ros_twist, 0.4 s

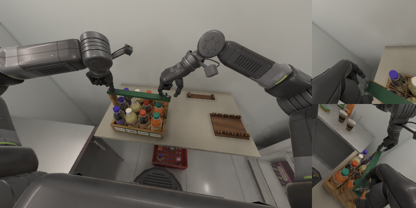R 391 -5 1166, 0 0 -100, -11 99 0, 27, tips 15 18 124, 15 76 126, 6 43 74, -10 40 66, -21 40 59. L 404 268 1165, -1 0 -100, -65 -76 0, 28, tips 15 -17 124, 15 -76 125, 6 -44 75, -10 -41 66, -21 -39 60. Head 7 50. Camera 69 10 1483, 64 8 -77, 12 -99 0

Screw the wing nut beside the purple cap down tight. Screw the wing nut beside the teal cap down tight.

right_twist: {linear: {x: 0.000, y: 0.002, z: -0.003}, angular: {x: 0.00, y: 0.00, z: -0.09}}
right_gripper: {position: 0.010}
right_thumb: {thumb_x: 0.000, thumb_y: 0.032, thumb_z: 0.000}
right_index: {index_x: 0.001, index_y: -0.035, index_z: 0.000}
right_middle: {middle_x: 0.000, middle_y: 0.000, middle_z: 0.000}
right_ring: {ring_x: 0.000, ring_y: 0.000, ring_z: 0.000}
right_little: {little_x: 0.000, little_y: 0.000, little_z: 0.000}
left_twist: {linear: {x: 0.000, y: 0.000, z: 0.000}, angular: {x: 0.00, y: 0.00, z: 0.00}}
left_gripper: {position: 0.019}
left_thumb: {thumb_x: 0.000, thumb_y: -0.023, thumb_z: 0.000}
left_index: {index_x: 0.000, index_y: 0.020, index_z: 0.000}
left_middle: {middle_x: 0.000, middle_y: 0.000, middle_z: 0.000}
left_ring: {ring_x: 0.000, ring_y: 0.000, ring_z: 0.000}
left_little: {little_x: 0.000, little_y: 0.000, little_z: 0.000}
head: {pan: 0.00, tilt: 0.00}
